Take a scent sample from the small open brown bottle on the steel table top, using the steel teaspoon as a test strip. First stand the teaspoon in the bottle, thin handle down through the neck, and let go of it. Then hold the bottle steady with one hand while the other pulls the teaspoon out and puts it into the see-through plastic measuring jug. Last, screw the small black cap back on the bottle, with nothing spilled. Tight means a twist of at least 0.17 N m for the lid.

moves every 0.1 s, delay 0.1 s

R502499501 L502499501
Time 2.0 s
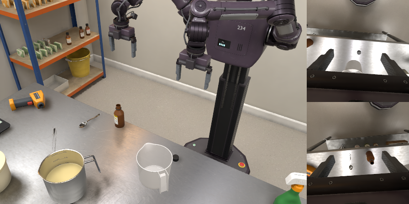C537 R466650544500600500585500448110e504571611 L540651483500600500585500448110e614580497

R502501501 L502502501
R502507501e499509496 L502508501e497510501
R502516500e499517496 L502516500e497518501
R502522500e498521496 L502522500e497523500
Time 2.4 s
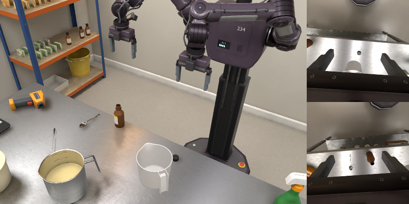C537 R466654545500600500585500448110e504575611 L540655484500600500585500448110e614584497

R501524500e497522497 L502524500e498523498
R501521501e498521497 L502522501e498522499
R502517501e500519497 L502518501e497521501
R502516501e500519496 L503516501e497520502
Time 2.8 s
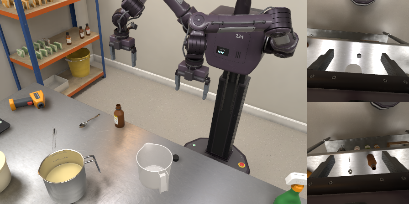C537 R466663544500600501585500448110e503582611 L540664483500600500585500448110e614591496

R502517501e500519496 L503517501e497520502
R502518500e499520496 L502519501e497521502
R502519500e499520496 L501520501e496521502
R501516500e501518496 L501516500e496520503
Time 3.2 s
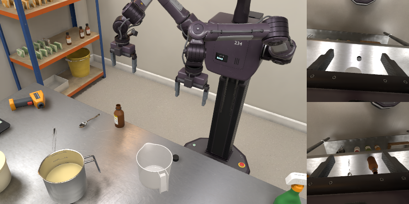C537 R466671544500600500585500448110e504591611 L540673484500600500585500448110e614600497

R502508501e502513495 L502508500e497514504
hold
hold
hold
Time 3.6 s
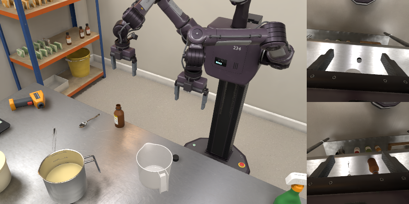C537 R466674545500600500585500448110e505596611 L540676483500600500585500448110e614605498

R501500500
hold
R501501500499498501500
R501503501497495502500
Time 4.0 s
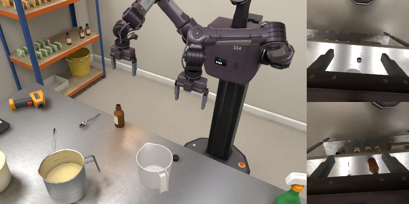C537 R466675544500600500585500448110e504596611 L540676483500600500585500448110e614605498

R501506502493489504500
R499510501489483506500
R498514501487478508500
R498516500486476511500
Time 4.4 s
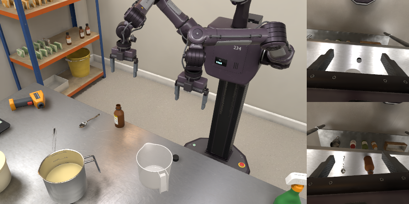C537 R465679545494599487594501467110e503600620 L540676483500600500585500448110e614605498

R498516499486476512500
R499516500487477514500
R499516500488477516500e503532536 L502500500
R500515499488477517500e510521530
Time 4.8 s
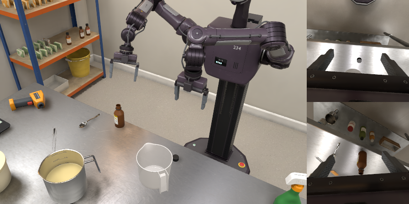C537 R464687544485592463599517502110e500616639 L540676483500600500585500448110e614605498

R500514500489478518500e516509526
R500514501489479519500
R499514502490480521500
R499514501490482522500
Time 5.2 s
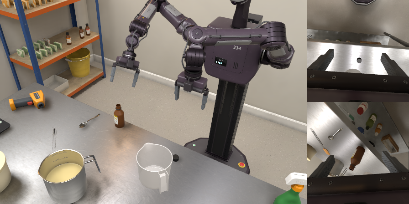C537 R463693544477578441584546528110e507621652 L540676483500600500585500448110e614605497

R497514500492482522500
R494513499494483523500
R490511494499483523460
R485509487507483522460
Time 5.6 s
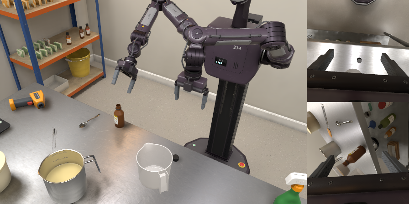C537 R461700543471561427553574541110e511621655 L540676484500600500585500448110e614605498

R480508481512483521460
R476506477515482520500
R475505476518482519460
R475504476518481519468
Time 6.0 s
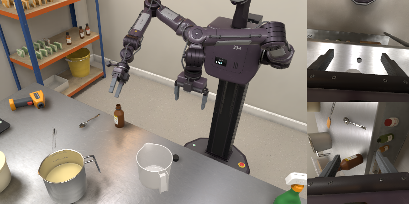C537 R451703534471566431513575565075e501628648 L540676483500600500585500448110e614605498

R476504477517481518500
R477504480516483516500e476576466
R477505481516482515500e482571455
R478503477516479515500e485552443
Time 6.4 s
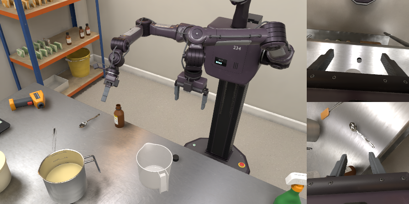C537 R437706523471576442471551581050e487660631 L540676484500600500585500448110e614605498

R478504475517478515500e488531439
R478504474518477515500e490512437
R477503474518477514500
R478502476516478512500
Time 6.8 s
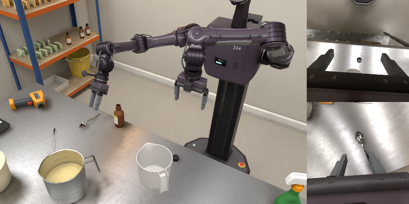C537 R428709513473583451439524575050e484668611 L540676483500600500585500448110e614605497

R480502481514480511500
R485500488510486508500
R491498494506492506500
hold
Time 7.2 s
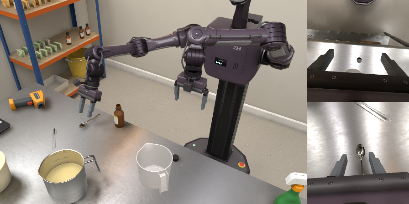C537 R420710504474588460419503558050e483663590 L540676483500600500585500448110e614605497

hold
R500498502
R501499501500500500500
hold
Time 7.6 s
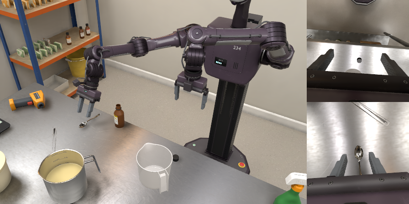C537 R419710505473588461418500557050e483662589 L540676484500600500585500448110e614605498

hold
hold
R501498501
R502498501
R504497501
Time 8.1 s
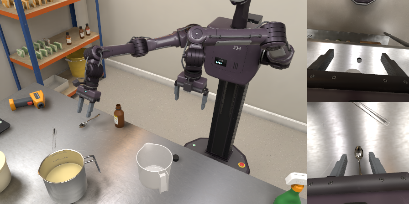C537 R419710504473588461418500557050e483662588 L540676483500600500585500448110e614605498

hold
hold
R502499501
hold
R501501500
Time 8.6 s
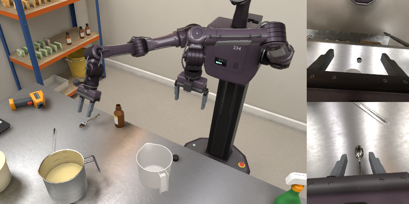C537 R420710504473588461418500557050e483662589 L540676483500600500585500448110e614605497

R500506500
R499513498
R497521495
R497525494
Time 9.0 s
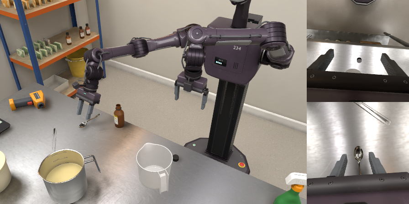C537 R419714504473588461418501557050e483663588 L540676483500600500585500448110e614605497

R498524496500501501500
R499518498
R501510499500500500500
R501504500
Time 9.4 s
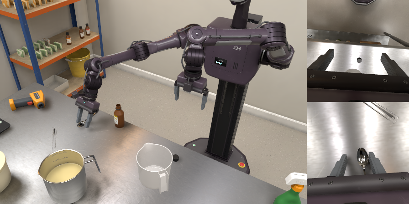C537 R417724501473588461418500558050e485666585 L540676483500600500585500448110e614605497

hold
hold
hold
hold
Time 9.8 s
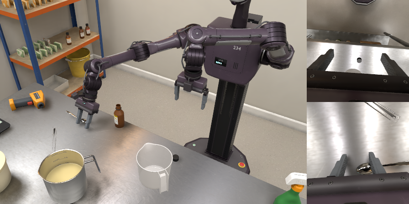C537 R417725501473588461418500557050e485666584 L540676483500600500585500448110e614605497

hold
R503495501
R503489501
R503482502500502500500
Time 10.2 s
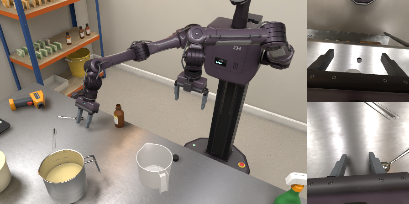C537 R417724501473588461418500557050e485666584 L540676483500600500585500448110e614605498

R502477504500504500500
R501479506501509500500
R500484508501516501500
R499491509501523501500
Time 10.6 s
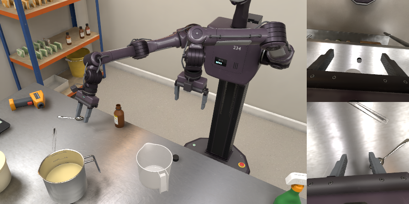C537 R417716503469588465425500566050e484663585 L540676483500600500585500448110e614605498

R497496511501528501500
R498498511501530503500
R498498512500530504500
R498498513499529505500
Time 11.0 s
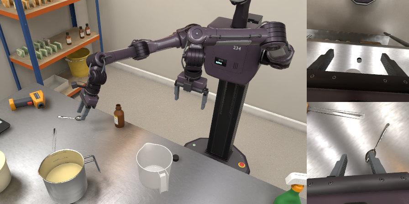C537 R414714508453587485465497594050e485664583 L540676483500600500585500448110e614605498

R498498514498529506500
R498498513498527507500
R498498510498524507500
R499498507498517506500
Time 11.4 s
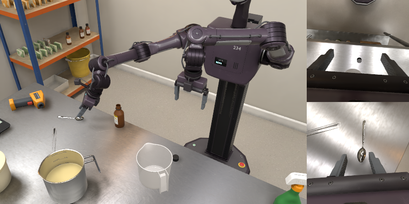C537 R413714513443582502501498600050e486665580 L540676483500600500585500448110e614605498

R501498505499510504500
R501498503500505502500
hold
hold
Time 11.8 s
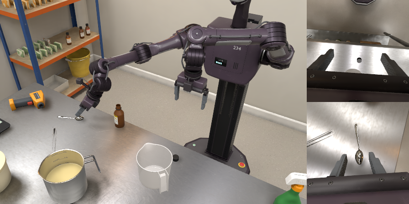C537 R412713514440579509516500599050e487665577 L540676483500600500585500448110e614605498

R503499501
hold
R502499501
R501502501
R499506502500500500494
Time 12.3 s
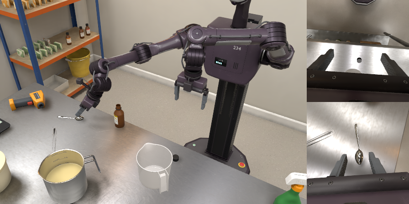C537 R412714514440579509515500599050e487665577 L540676483500600500585500448110e614605498

R497512503
R495517504
R495517503499499500504
R497514502
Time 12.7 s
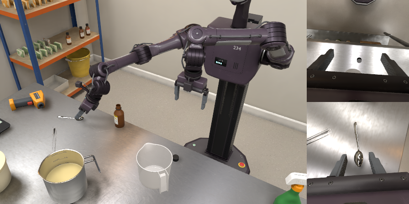C537 R410719515440580510515500599050e487667578 L540676483500600500585500448110e614605498

R499509501
R500504501
hold
hold
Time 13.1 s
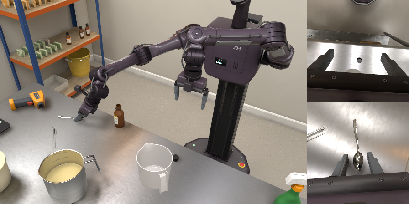C537 R408725515440580508515501599044e487668578 L540676483500600500585500448110e614605498

hold
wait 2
R502499500
hold
R502500501
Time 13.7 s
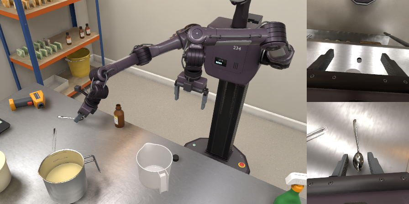C537 R408725515440580508515501599044e487668578 L540676483500600500585500448110e614605498

hold
R502500501
hold
R503500500
hold
R502498501
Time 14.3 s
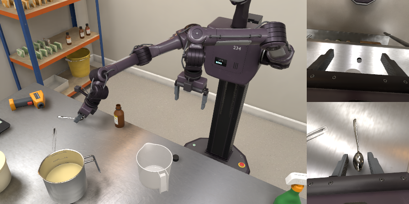C537 R408725515440580508515501599044e487668578 L540676483500600500585500448110e614605498

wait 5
R503499501
R503498501500500500460
R502498501500500501460
R502498501500500501460
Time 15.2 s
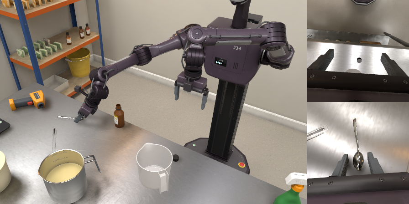C537 R408725515440580508515501599044e487668578 L540676483500600500585500448110e614605498

hold
R502499501500500500472
hold
hold
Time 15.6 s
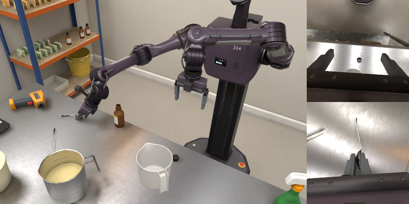C537 R408725515440579508515501599009e487668579 L540676483500600500585500448110e614605498

hold
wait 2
R503493500
R504486500
R505477499497500499500
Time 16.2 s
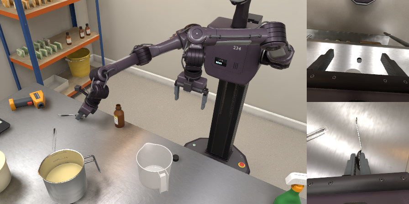C537 R408723515440579508514501599009e487668578 L540676483500600500585500448110e614605498

R508472498494500496500 L502499501500500501462
R515472496487500492500 L497499503500502503500
R522475494480499489500 L491500505500505506500e501500499
R526478493476499485500 L481500508499510511500e506499496
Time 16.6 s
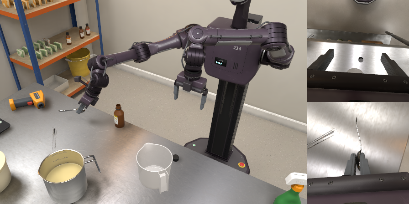C537 R414711513448585492515518597009e485666584 L537676484496600500583504445099e616605497

R529480491474499482500 L472499511499514515500e508504490
R531480491473499481500 L468500511498516518500e508512484
R531479491474499479500e496499525 L465503511497517520500e508516482
R531478491475498478500e495492526 L464505512496517521500e506516484
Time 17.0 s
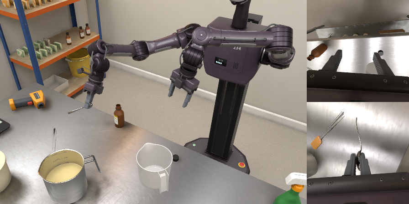C537 R425703510470587461522546586009e484669592 L525676488474597501567518429072e619606493

R532476492476498477500e497493526 L464508512495517521500
R532475494479499476500e498493521 L464512513493516521500
R531472495482501475500e498491516 L464517514492515521500
R528468496489506475500e498486509 L465522513491514520500
